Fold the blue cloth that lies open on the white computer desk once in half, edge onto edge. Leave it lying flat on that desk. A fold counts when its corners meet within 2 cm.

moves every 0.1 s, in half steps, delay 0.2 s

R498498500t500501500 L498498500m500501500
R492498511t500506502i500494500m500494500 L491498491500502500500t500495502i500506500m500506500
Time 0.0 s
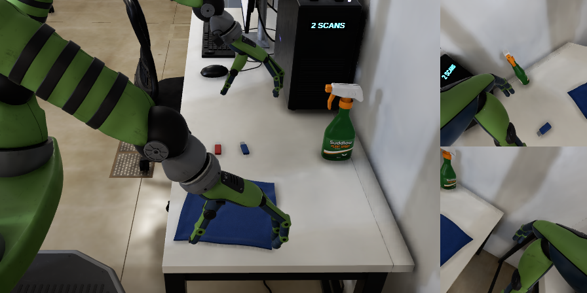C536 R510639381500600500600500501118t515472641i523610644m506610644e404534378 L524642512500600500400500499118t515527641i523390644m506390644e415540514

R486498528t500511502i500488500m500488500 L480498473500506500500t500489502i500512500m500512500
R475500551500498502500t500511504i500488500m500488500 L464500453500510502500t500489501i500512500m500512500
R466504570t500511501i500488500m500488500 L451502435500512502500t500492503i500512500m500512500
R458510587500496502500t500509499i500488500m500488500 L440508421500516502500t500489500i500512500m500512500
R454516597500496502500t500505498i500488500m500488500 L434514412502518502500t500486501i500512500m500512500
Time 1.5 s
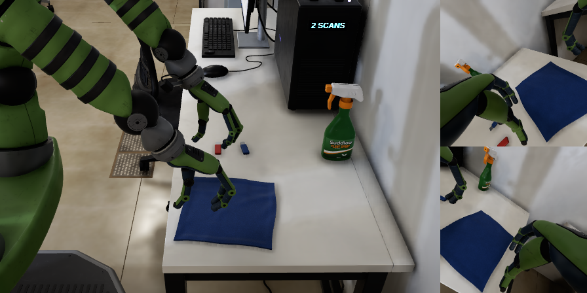C536 R492657420496600500600504506059t515502646i523577644m506576644e399535405 L498658476496600501403496524059t515497645i523423644m506423644e408536502

R487562524t500502500i500498499m500499499 L481558477t500495501i500502500m500501500
R490554517t499501500i500501500m500501500 L484550484500504500500t500501499i500497500m500499500
R492540511 L489536488m500499500
L493522493
Ri500501500 Lt500501500
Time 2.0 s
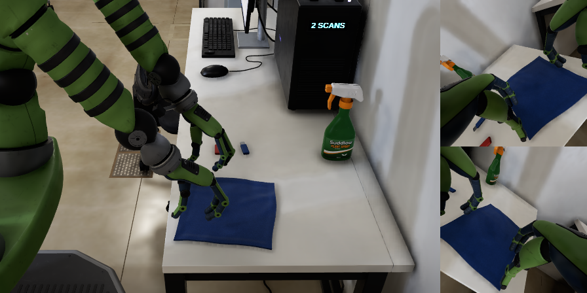C536 R489670426495600499600505506055t515505646i523575644m506576643e405540413 L494670470495600501404495528054t515494646i523425644m506425643e415538495

hold
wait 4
R498498500 L498496500
R498496500
hold
hold
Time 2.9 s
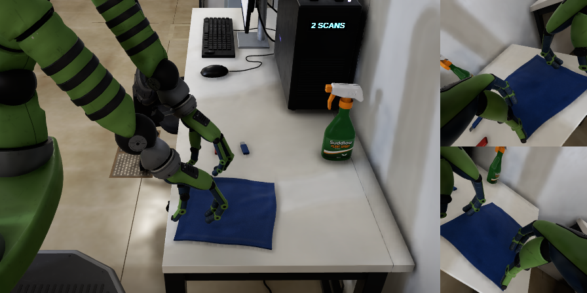C536 R489672427495600500600505506056t515505646i523576644m506577644e407541414 L493672470495600501404495528056t515495646i523424643m506424643e416539494

R498498500
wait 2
R481508493t500502500i500497500m500497500 L484508502t500497500i500503500m500503500
R465518489t500504500i500495500m500495500 L469518506t500495500i500504500m500505500
R458532486i500495500m500495500 L463532507t500495500i500504500
R461540489t500505500i500495500m500495500 L467540507t500495500i500504500m500505500
R473546490t500505500i500496500m500496500 L477544505i500504500
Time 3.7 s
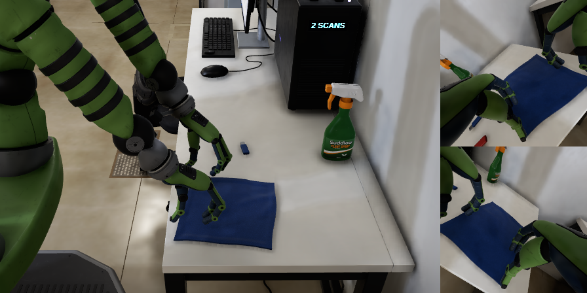C536 R487672426495600500600505506052t515507646i523574644m506574644e406541414 L492673470495600501404495528050t515492646i523426643m506427643e416539493

R483544494t500506501i500496499 L485542504t499498500i500501500m501500500
R490538497t500501500i500499500 L492536501t500493501i500504500m500502500
R494528499 L496528501t499500500i500502500m500501500
R496518499 L496518499
hold
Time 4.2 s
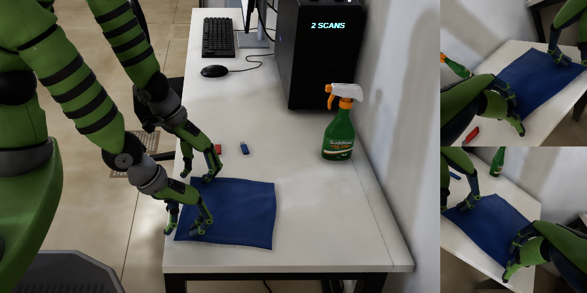C536 R482681424495600500600505506038t515515647i523567643m506568644e410543416 L487681471495600501404495528038t515484647i523431643m506431643e420541490

Lt500502500i500499501m500499501
hold
Li500498501
Ri500502501
Rt500503500i500500501m500499501 Lt500498500i500501501m500501501
R496506499t500505500i500497501m500497501 L496504499t500496500i500503501m500504501
R496504501t500505500m500497501 Lt500496500i500503501
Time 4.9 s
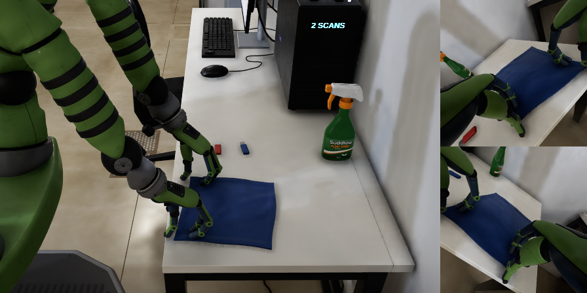C536 R482682424496600500600504506038t515514646i523566643m506567643e412543416 L487682471497600501404496528038t515486647i523433643m506433643e422542489

Rt500505500i500496501m500496501 L494504497t500496500i500504501m500504501
Rt500505500i500496501m500496501 Lt500495500i500504500m500504500
Rt500505500i500496501m500496501 Lt500495500i501505500m500504500
Rt500505500i500495500m500496500 Lt500495500i501504500m500504500
Rt500505500i500495500m500496500 Lt500495500i500504501m500504501
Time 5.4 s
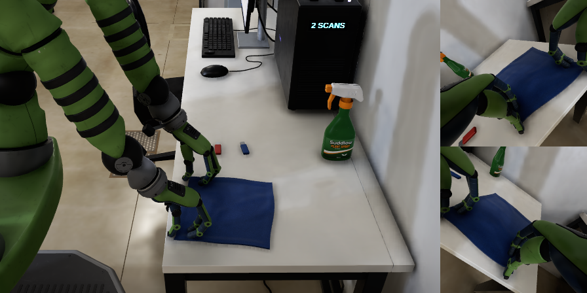C536 R482682425496600500600504506025t515521647i523561644m506561643e411543417 L488682470497600501404496528027t515481647i523439644m506439643e421542489

R496506501t500505499i501495500m500496500 Lt500495500i500504501m500504501
Rt500505500i501496501m500496501 L496504499t500495500i500504501m500504501
Rt500505500i500496501m500496501 Lt500496499i500505500m500504500
Rt500505500i500496501m500496501 L496504497t500496499i500505500m500505500
Ri500495500m500495500 Lt500495499i500505500m500504500
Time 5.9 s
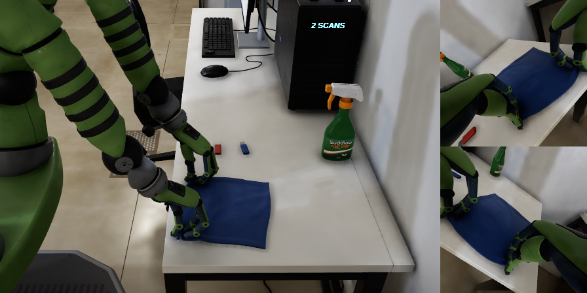C536 R482682425496600500600504506010t515528646i523552643m506555643e412544417 L487682470496600501404496528012t515473647i523447644m506446643e421542489

Rt500504499i500495500m500495500 Lt499500500i500505500m500505500
R494506501t500499500i500500499m500495500 L494504499t499499500i500501500m500499500
Ri500501500m500495500 Lt500488499i499506497m500502498
R496502499t500501500i500499500m500500499 L496502499t501476498i497511494m500505497
R500488500t501513499i499493497m500498498 L500488500t502468496i496516492m500508497
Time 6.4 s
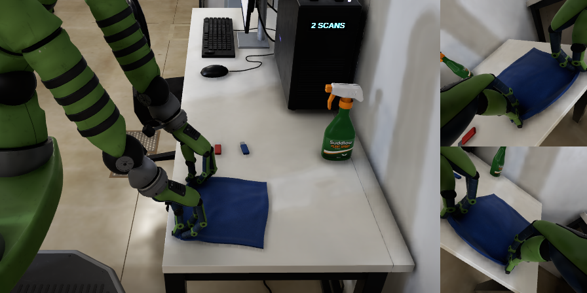C536 R482682425496600500600504506004t515529646i523548644m506549644e411544417 L488682470496600501404496528005t515472646i523453644m506451643e421542489

R506472499t501524498i497487494m500495497 L506470499
R521448497t502531496i496483492m500492496 L521446497
R535430495t502530496m500492496 L535428495
R551426493t502530496i495484492m499491496 L551424493
R562432492 L562430492
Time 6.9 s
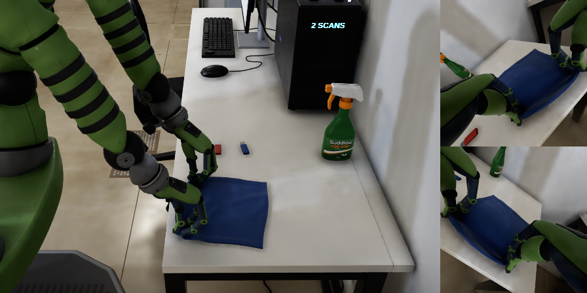C536 R483679425495600500600505506001t515531646i524546643m506548643e409542416 L488679470495600501404495528001t515468647i523452643m506452643e419541490

R566444489t503530495 L566444491m499507496
R562456490i496484492 L562458492
R544472492 L543472494
L525484497
L508492497500502500500
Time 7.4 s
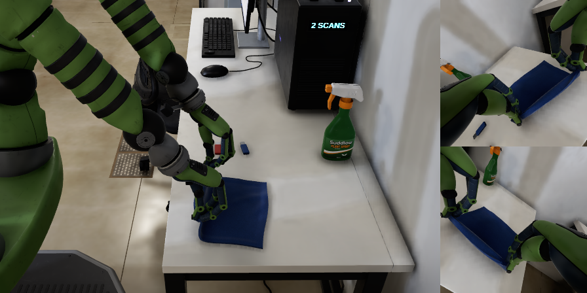C536 R495667424495600500600505506000t513532646i523545643m505547643e408540411 L500667468495600501404495528001t515468647i523452643m506452642e417539496

Rt503530496m500490496
hold
hold
R519504497 L519504497
R539512495500502500500 L539512495
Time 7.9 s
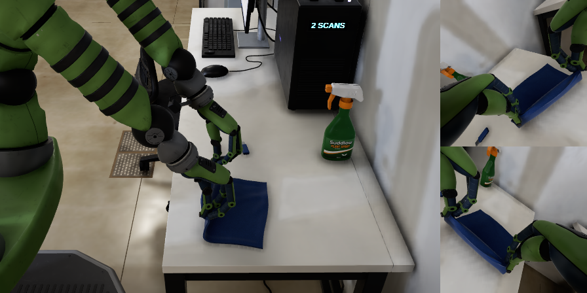C536 R498665423495600500600505506000t514532646i525544643m506547643e409540410 L503665468495600501404495529000t515467647i523452643m506452642e418540497

R560522492 L562524492
R572532490 L574532490
R572538490 L576538490
R568542489 L570542490
R558542490 L560542492
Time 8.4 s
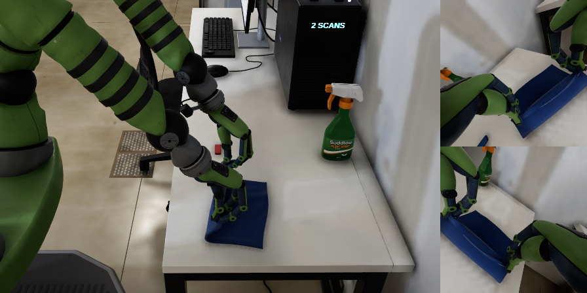C536 R506668422495600499600505505000t514532646i525544643m506547643e416543410 L511668467495600502404495529000t515467647i523452643m506452642e425544496

R550540491 L549542493
R539536493 L541536496
R531530496 L531530496500502498500
R519520497 L521520497
hold
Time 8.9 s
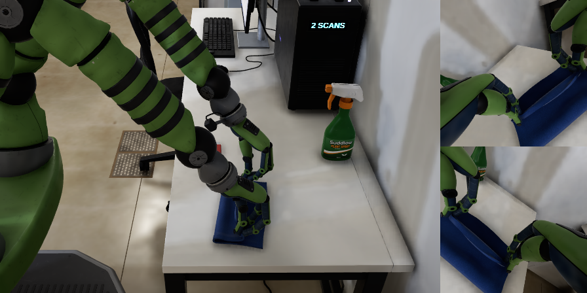C536 R517676421494600499600506505000t514532646i525544643m506547643e429550409 L523676466495600502404494529000t515467647i523452643m506452642e437552495

hold
hold
hold
Rt503525497i495490495m500495497 Lt502476497i497512494m500503498
Rt502501501i499508500m500511500 Lt501500501i500493499m501488501
Rt502475500i501524501m500529501 Lt500526500i501473501m500478502
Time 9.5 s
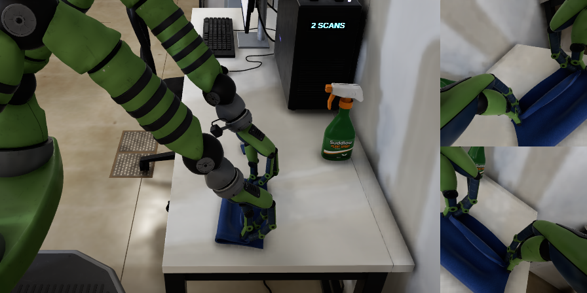C536 R520679421495600500600505505000t514532646i525544643m506547643e432553409 L526679465495600502405495530000t515467647i523452643m506452642e440555494

Rt502467498i500530500m500532500 Lt500535498i500468500m500474501
R500496500t501468497i499525501m500523500 Lt500531496i500474500m500482500
Rt500485498i499517500 L498496500t500514497i500489499m500486499
Ri500508500 Lt500504499i500497500m500492500
R498498500t500499500
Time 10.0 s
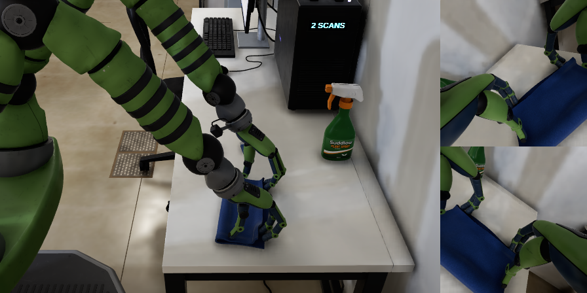C536 R520679421495600500600505505060t515503645i523576644m506581644e432553409 L526679465495600502405495530061t515498645i523419644m506424644e440555494

R498498500
R500494498 L502494500
R504490499 L504490499
R508486499 L508486499
R508480499 L508480497
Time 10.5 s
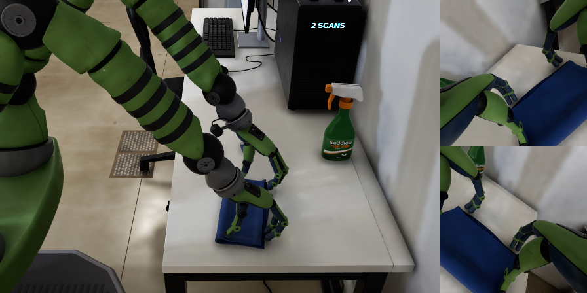C536 R520678421495600500600505505071t515497645i523584644m506584644e432553409 L526678465495600502405495530070t515501645i523416644m506416644e440555494

R508472497 L508474499
R506462497 L506462499
R501450496 L500448502
R489436490 L491436509
R477424479 L477424519
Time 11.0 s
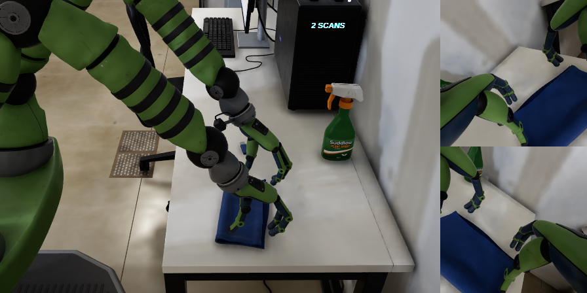C536 R522674420495600500600505505071t515497645i523584644m506584644e431551408 L528674465495600502405495530070t515501645i523416644m506416644e439554495

R464420467 L465420532
R453424461 L456422540
R450432457 L451432544
R448444456 L450442543
R450454457 L452454542
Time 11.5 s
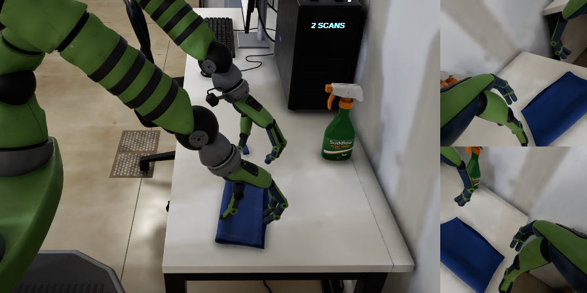C536 R517660415495600500600505505071t515497645i523584644m506584644e422544403 L523660470496600502405496530070t515501645i523416644m506416644e430547501

R455462461 L456462538
R464472471 L465472532
R476484481
hold
hold
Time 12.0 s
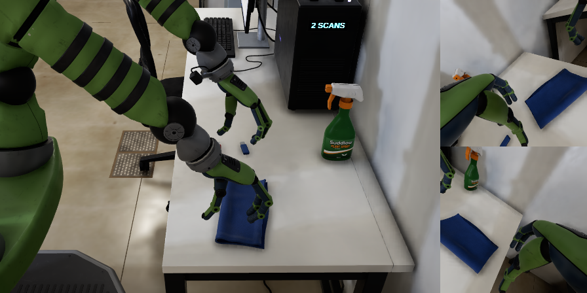C536 R508652408495600500600505505071t515497645i523584644m506584644e411537395 L514652477496600502405496530070t515501645i523416644m506416644e419541509

hold
hold
hold
hold
hold
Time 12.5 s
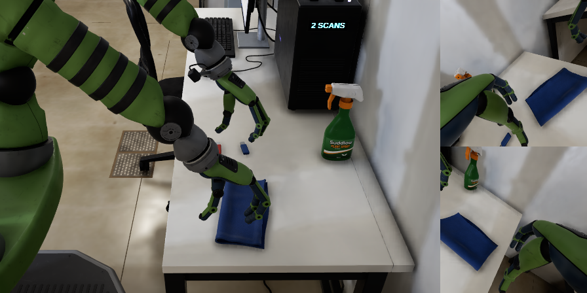C536 R507651407495600500600505505071t515497645i523584644m506584644e410537395 L514651478495600502405495530070t515501645i523416644m506416644e417540510

hold
hold
hold
hold
hold
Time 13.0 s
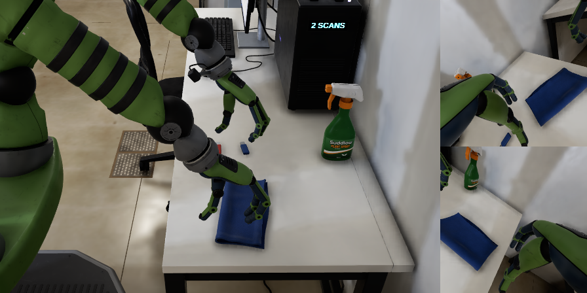C536 R507651407495600500600505505071t515497645i523584644m506584644e410537395 L514651478495600502405495530070t515501645i523416644m506416644e417540510

done
